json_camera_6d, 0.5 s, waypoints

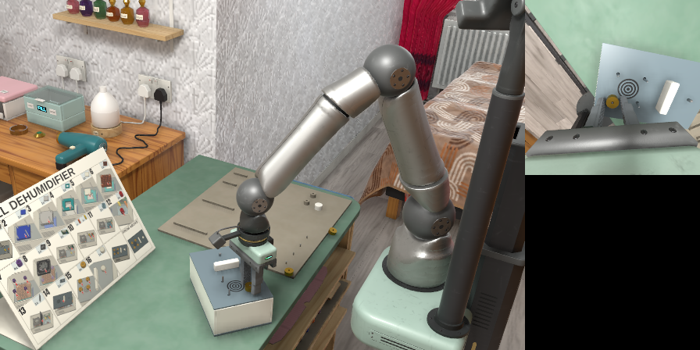R -26 240 1282, -5 88 47, -59 -41 70, 29. Base. Camera 921, 5 -88 -47
{"arm": {"position": [-0.026, 0.240, 1.282], "rotation": [-0.804, 0.246, -0.541, -0.592, -0.407, 0.696], "gripper": 0.029}, "base": [0.000, 0.000, 0.000]}

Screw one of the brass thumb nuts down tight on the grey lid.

{"arm": {"position": [-0.026, 0.240, 1.282], "rotation": [0.095, 0.474, -0.875, -0.994, 0.004, -0.106], "gripper": 0.029}, "base": [0.000, 0.000, 0.000]}
